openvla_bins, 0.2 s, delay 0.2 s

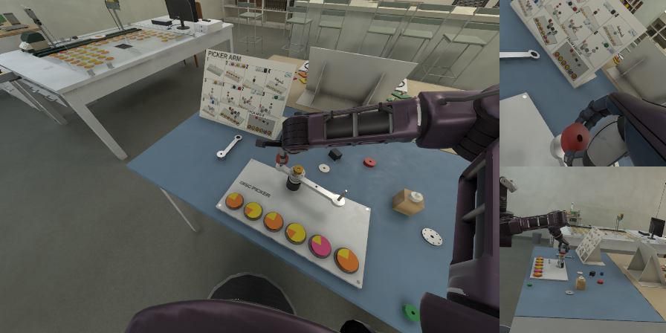R 105 -30 537, 0 63 77, 19 -76 62, 31, tips 13 16 104, 20 60 105, 5 60 105, -9 35 47, -18 35 42. Base. Camera 512, 0 -63 -78

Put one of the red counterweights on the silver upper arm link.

127 133 134 128 128 128 52 128 128 128 128 128 128 128 128 128 128 128 128 128 128 128 128 128 128
